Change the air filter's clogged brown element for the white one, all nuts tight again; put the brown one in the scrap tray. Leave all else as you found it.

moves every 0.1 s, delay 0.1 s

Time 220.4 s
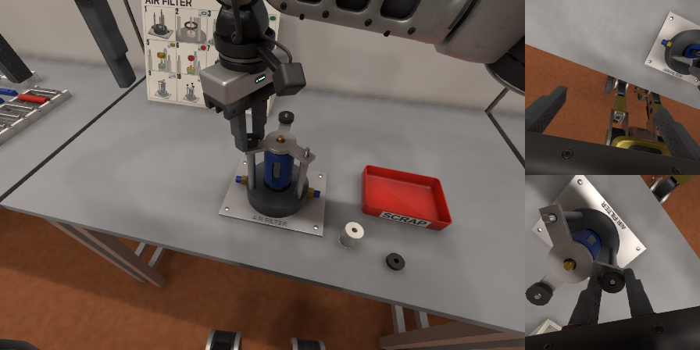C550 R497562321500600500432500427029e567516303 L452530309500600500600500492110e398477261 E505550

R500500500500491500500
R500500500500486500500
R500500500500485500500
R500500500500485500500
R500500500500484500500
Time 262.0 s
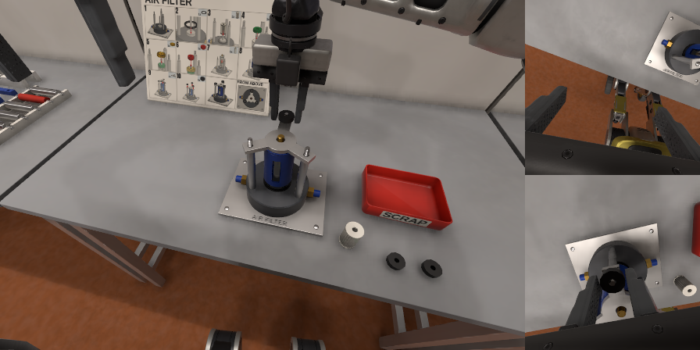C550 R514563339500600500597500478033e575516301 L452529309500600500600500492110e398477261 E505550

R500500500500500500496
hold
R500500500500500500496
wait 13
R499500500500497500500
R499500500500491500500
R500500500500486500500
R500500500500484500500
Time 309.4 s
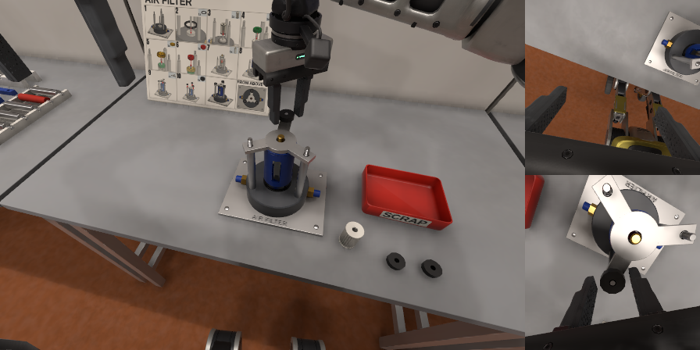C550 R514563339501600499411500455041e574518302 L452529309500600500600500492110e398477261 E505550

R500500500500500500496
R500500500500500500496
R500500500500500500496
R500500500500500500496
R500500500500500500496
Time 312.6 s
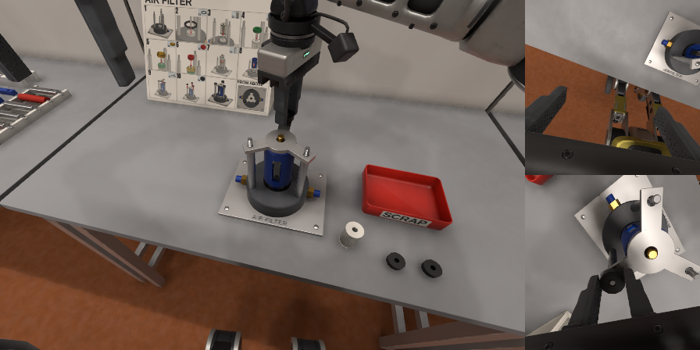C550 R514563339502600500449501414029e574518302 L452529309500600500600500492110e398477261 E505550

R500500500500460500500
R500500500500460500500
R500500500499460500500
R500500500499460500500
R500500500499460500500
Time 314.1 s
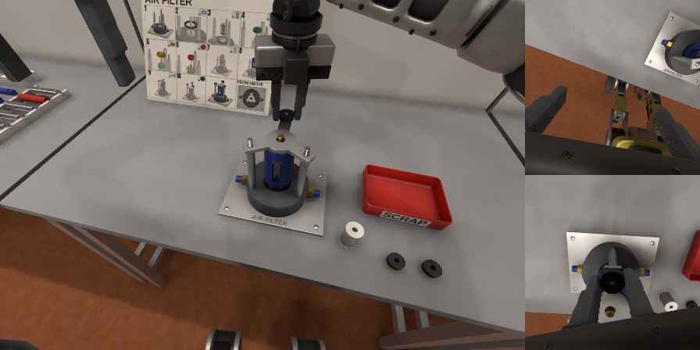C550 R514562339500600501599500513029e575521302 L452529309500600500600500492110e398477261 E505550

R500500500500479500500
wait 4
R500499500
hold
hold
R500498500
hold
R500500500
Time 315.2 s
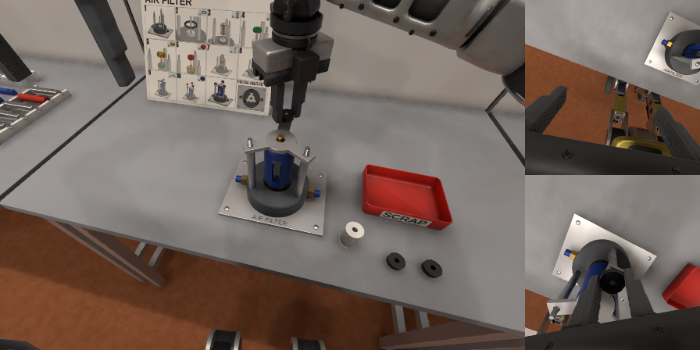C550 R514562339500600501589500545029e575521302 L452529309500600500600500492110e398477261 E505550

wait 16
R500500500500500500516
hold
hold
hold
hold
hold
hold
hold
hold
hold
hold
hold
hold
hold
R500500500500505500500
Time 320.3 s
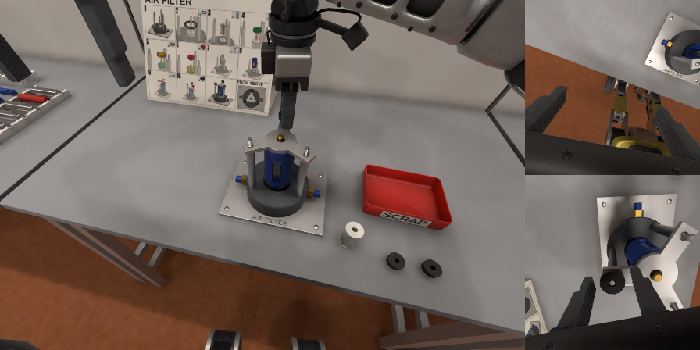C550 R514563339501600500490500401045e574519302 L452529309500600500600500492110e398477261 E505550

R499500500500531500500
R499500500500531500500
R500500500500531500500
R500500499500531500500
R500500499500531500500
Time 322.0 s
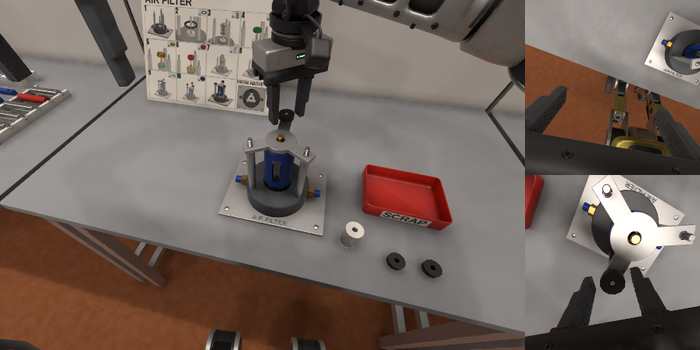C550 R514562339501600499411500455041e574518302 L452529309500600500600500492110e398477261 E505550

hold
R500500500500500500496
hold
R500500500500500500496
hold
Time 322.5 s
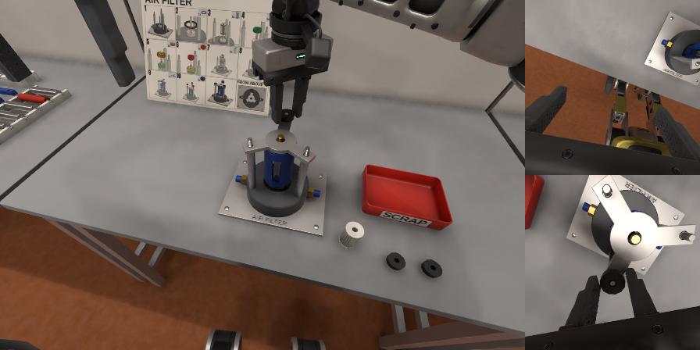C550 R514562339501600499411500455033e574518302 L452529309500600500600500492110e398477261 E505550

R500500500500500500496
hold
R500500500500500500496
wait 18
R500500500500494500500
R500500500500478500500
R500500500500465500500
R500500501500461500500
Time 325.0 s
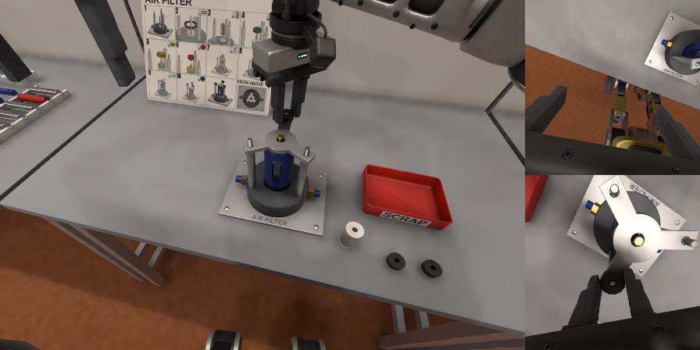C550 R514562339501600499418500443029e574519302 L452529309500600500600500492110e398477261 E505550

R500500501500460500500
R500500501500460500500
R500500500500460500500
R500500500500460500500
R500500500500459500500
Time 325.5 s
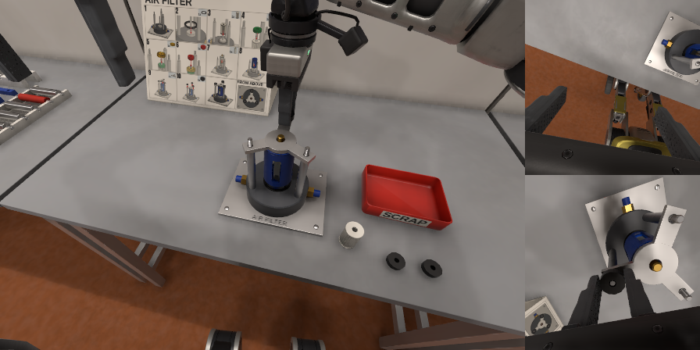C550 R514562339502600500478500403029e574519302 L452529309500600500600500492110e398477261 E505550

R500500500500459500500
R500500500500460500500
R500500500500460500500
R500500500500460500500
R500500500500460500500
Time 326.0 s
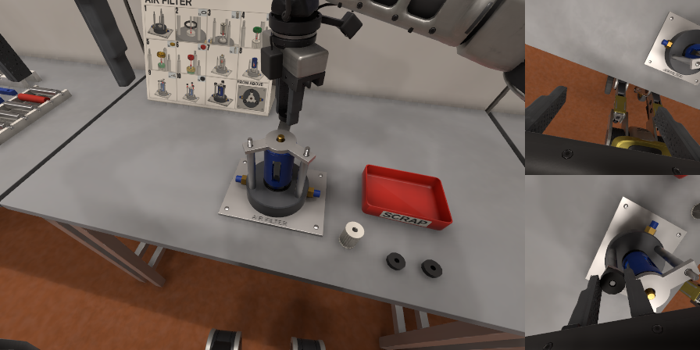C550 R514562339501600501550500414029e574520302 L452529309500600500600500492110e398477261 E505550

R500500500499460500500
R500500500499460500500
R500500500500460500500
R500500500500460500500
R500500500500460500500
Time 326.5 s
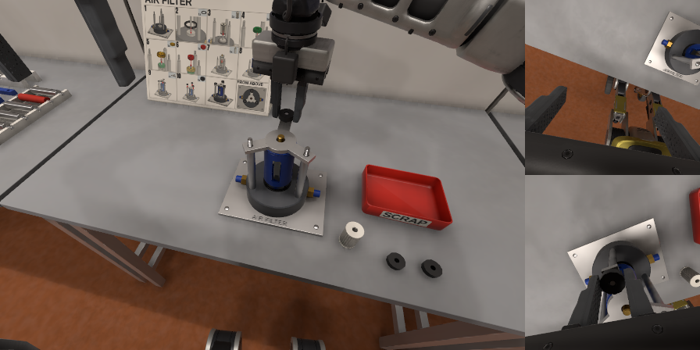C550 R514562339500600501596500471029e575521302 L452529309500600500600500492110e398477261 E505550

R500500500500460500500
R500500500500459500500
R500500500500466500500
R500500500500481500500
hold
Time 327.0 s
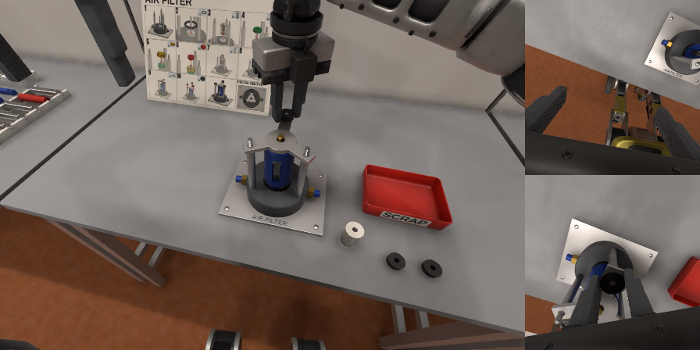C550 R514562339500600501593500536029e575521302 L452529309500600500600500492110e398477261 E505550

hold
hold
hold
R500499500
R500498500
hold
R500500500
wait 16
R500500500500500500516
hold
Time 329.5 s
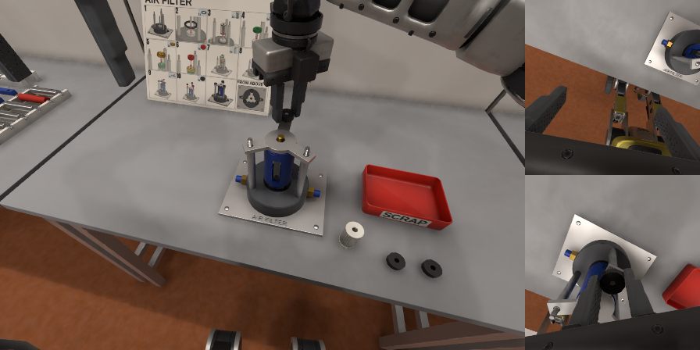C550 R514562339500600501589500545029e575521302 L452529309500600500600500492110e398477261 E505550

hold
hold
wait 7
R500500500500500500496
hold
R500500500500500500496
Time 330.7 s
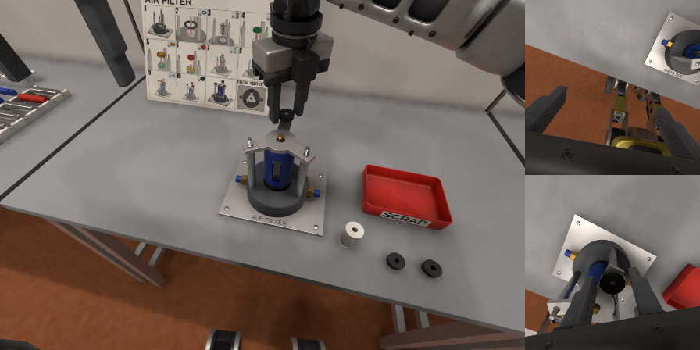C550 R514562339500600501589500545041e575521302 L452529309500600500600500492110e398477261 E505550

hold
R500500500500500500496
hold
R500500500500500500496
hold
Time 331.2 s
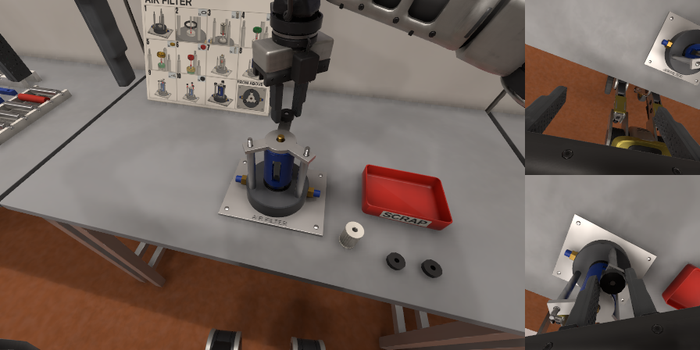C550 R514562339500600501589500545030e575521302 L452529309500600500600500492110e398477261 E505550

R500500500500500500496
hold
R500500500500500500496
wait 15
R500500500500500500516
hold
hold
hold
hold
hold
hold
hold
hold
hold
hold
hold
hold
hold
R500500500500503500500
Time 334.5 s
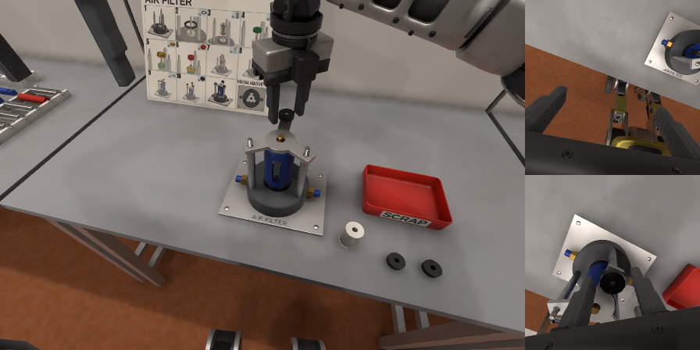C550 R514562339500600501589500545045e575521302 L452529309500600500600500492110e398477261 E505550

R500500500500514500500
R500500500500525500500
R500500500500530500500
R500500500500531501500
R500500500500532501500
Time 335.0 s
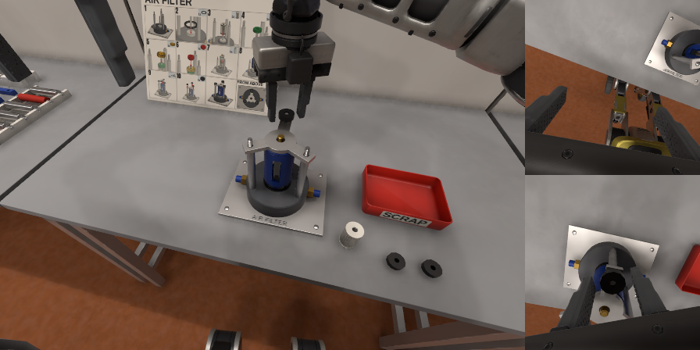C550 R514562339500600501599500516045e575521302 L452529309500600500600500492110e398477261 E505550

R500500500500532500500
R500500500500531500500
R500500500500531501500
R500500500500531501500
R500500500499531500500
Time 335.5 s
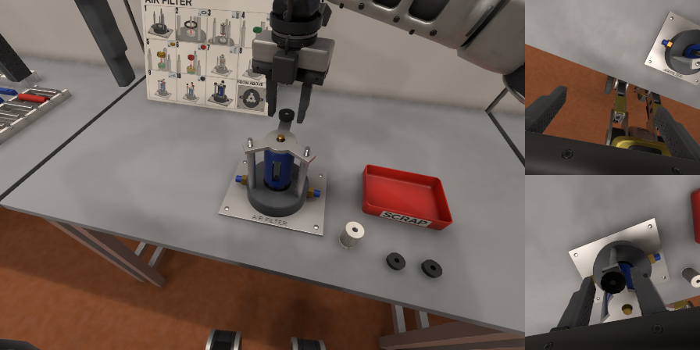C550 R514562339500600502591501458045e575521302 L452529309500600500600500492110e398477261 E505550

R500500500499531500500
R500500500500531501500
R500500500500531501500
R500500500500531500500
R500500500500531500500
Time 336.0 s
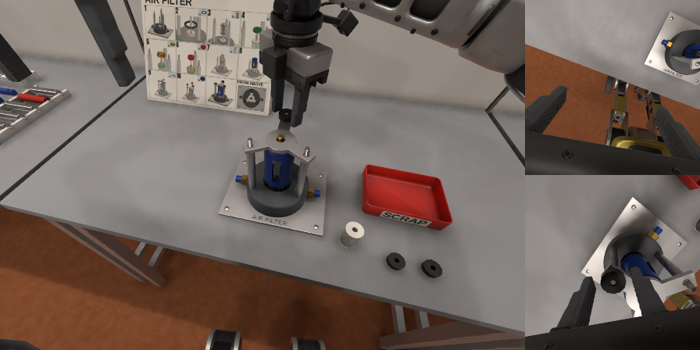C550 R514562339499600501553501415045e575520302 L452529309500600500600500492110e398477261 E505550

R500500500500531500500
R500500500500531501500
R500500500500531501500
R500500500500531500500
R500500500500531500500
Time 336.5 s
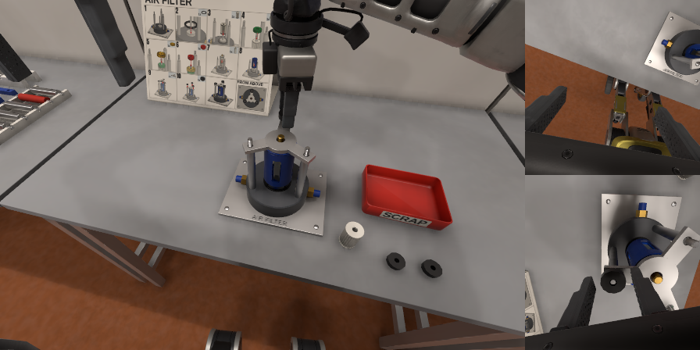C550 R514562339499600501498501400045e575520302 L452529309500600500600500492110e398477261 E505550

R500500500500531500500
R500500500500531501500
R500500500500531501500
R500500500500531500500
R500500500500531500500
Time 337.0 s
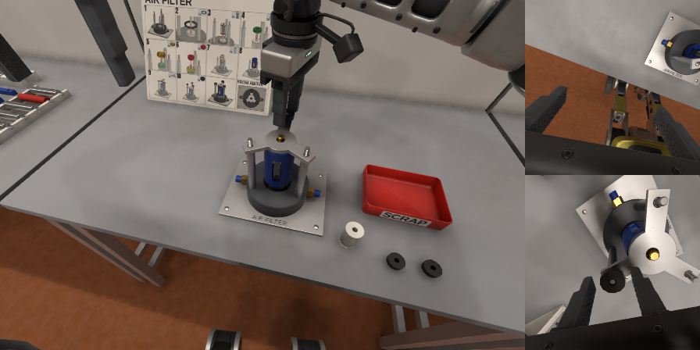C550 R514562339499600501443501418045e575520302 L452529309500600500600500492110e398477261 E505550

R500500500500531500500
R500500500500528500500
R500500500500517500500
hold
hold
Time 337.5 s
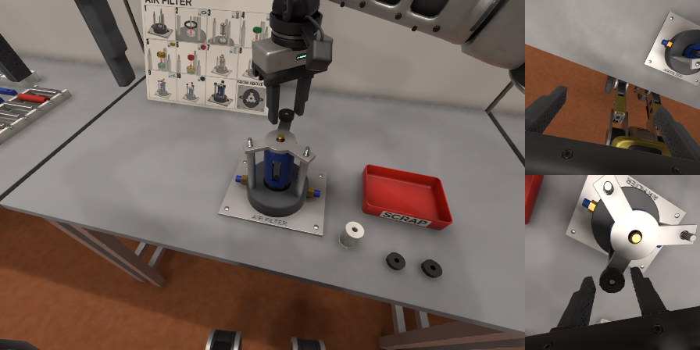C550 R513562339500600501411501454045e575519302 L452529309500600500600500492110e398477261 E505550

hold
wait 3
R500500500500500501496
hold
R500500500500500500496
hold
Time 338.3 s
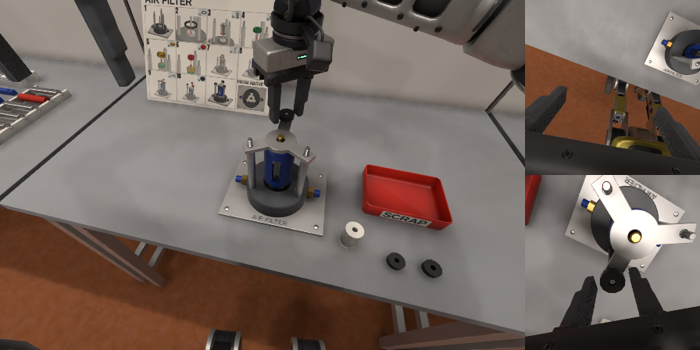C550 R514562339499600501411500455041e575519302 L452529309500600500600500492110e398477261 E505550

R500500500500500500496
R500500500
R500500500500500500496
hold
R500500500500500500496
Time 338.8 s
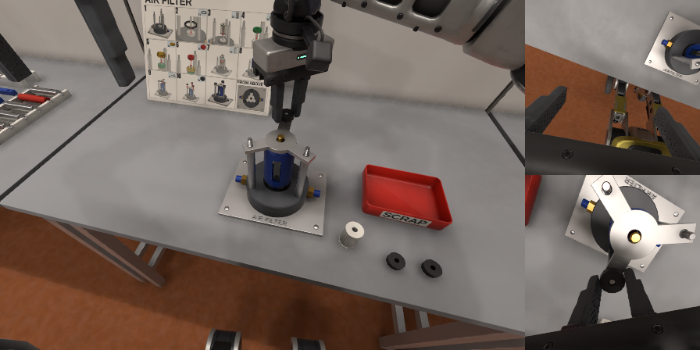C550 R514562339499600501411500455030e575519302 L452529309500600500600500492110e398477261 E505550

hold
R500500500500500500496
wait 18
R500500500500498500500
R500500500500493500500
R500500500500488500500
R500500500500485499500
R500500500500484499500
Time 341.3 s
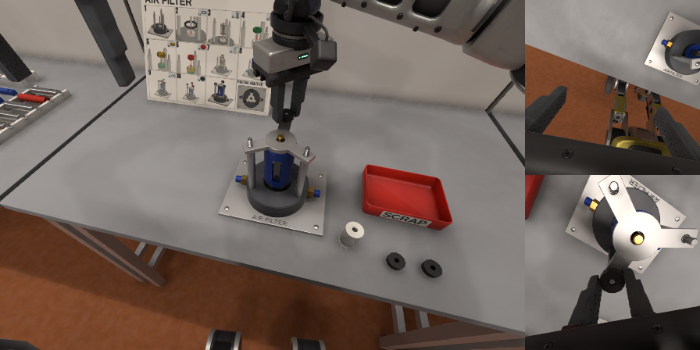C550 R514562339499600501416500446029e575519302 L452529309500600500600500492110e398477261 E505550

R500500500500484500500
R500500500500484500500
R500500500500485500500
R500500500500485500500
R500500500500485499500
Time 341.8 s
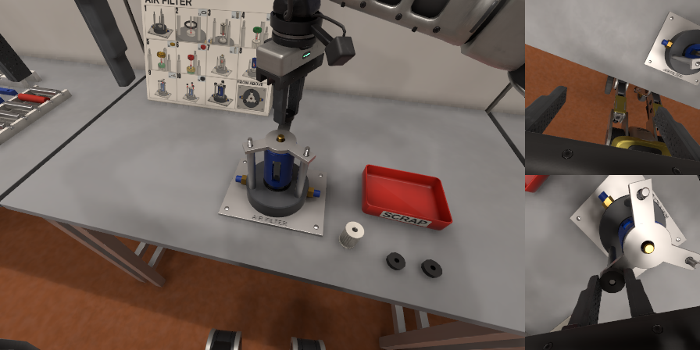C550 R514562339499600501433500426029e575520302 L452529309500600500600500492110e398477261 E505550

R500500500500484499500
R500500500500484500500
R500500500500485500500
R500500500501485500500
R500500500501485500500
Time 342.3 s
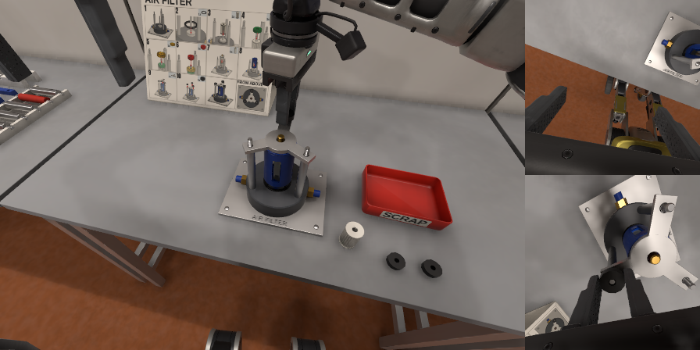C550 R513562339500600501459500409029e575520302 L452529309500600500600500492110e398477261 E505550

R500500500500484500500
R500500500500484500500
R500500500500485500500
R500500500500486499500
hold
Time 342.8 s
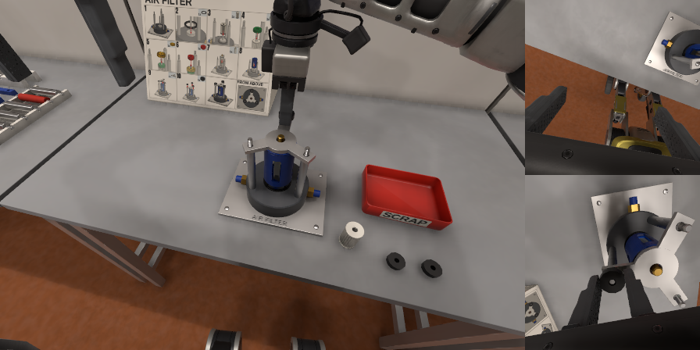C550 R513562339499600501487501401029e575520302 L452529309500600500600500492110e398477261 E505550

R500500500500497500500
hold
hold
R500500500500497500500
R500500500500484500500
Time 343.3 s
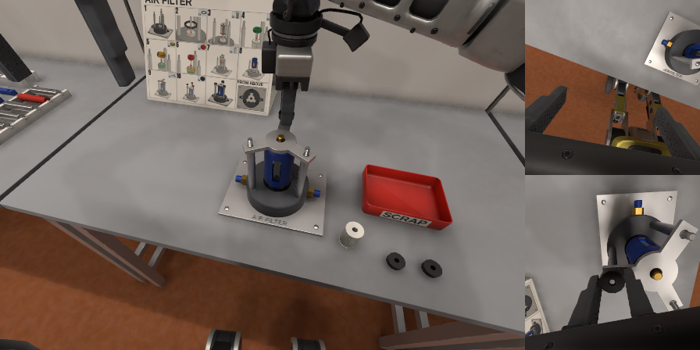C550 R513562339500600501495501400029e575520302 L452529309500600500600500492110e398477261 E505550

R500500500501470500500
R500500500501463500500
R500500500500462499500
R500500500500463499500
R500500500501463500500
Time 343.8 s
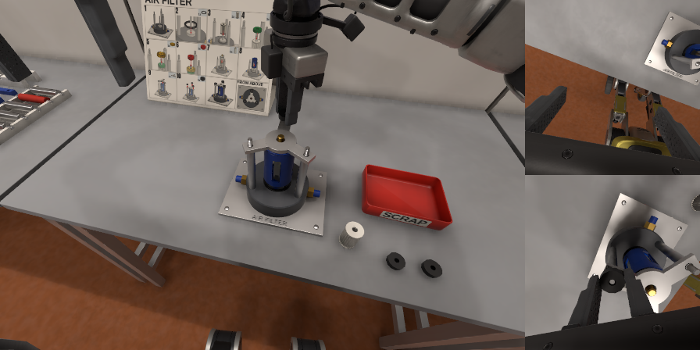C550 R514562339500600501545501411029e575521302 L452529309500600500600500492110e398477261 E505550

R500500500500462500500
R500500500500462499500
R500500500501463500500
R500500500500463500500
R500500500500462499500
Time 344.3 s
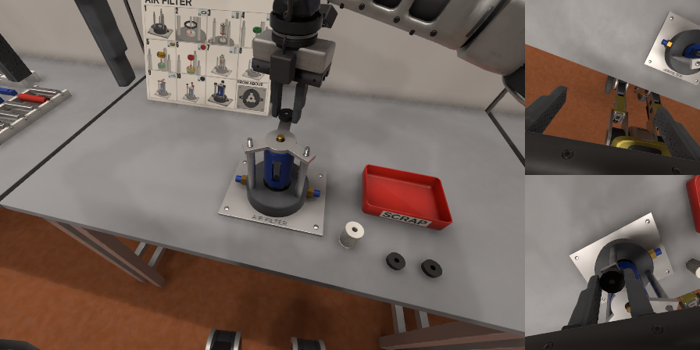C550 R514562339499600501592501460029e575521302 L452529309500600500600500492110e398477261 E505550

R500500501500462499500
R501500500500463499500
R501500500501463500500
R501500500501466500500
R500500501500479499500
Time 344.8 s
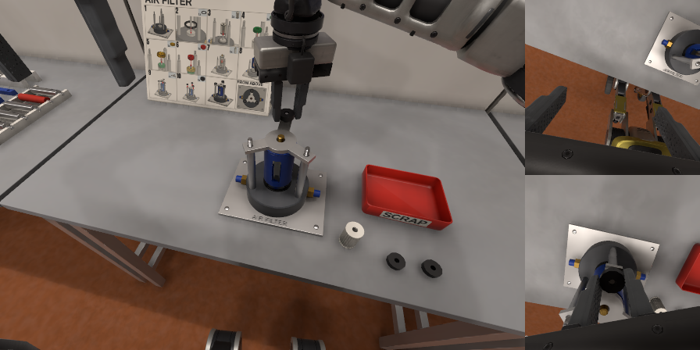C550 R514562339499600501596501528029e575522302 L452529309500600500600500492110e398477261 E505550

hold
hold
R500500500500500500500
hold
hold
R500499501
hold
R500500500
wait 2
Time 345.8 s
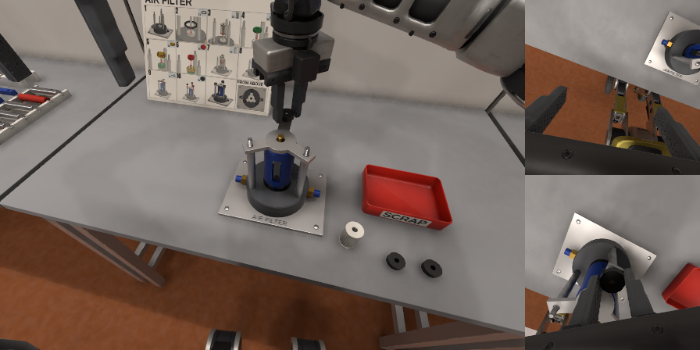C550 R514562339499600500589500546029e575522302 L452529309500600500600500492110e398477261 E505550

hold
hold
hold
hold
hold
hold
hold
R500500501
hold
hold
hold
hold
hold
R500500500
hold
hold
R500500500500500500516
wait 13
R500500500500504500500
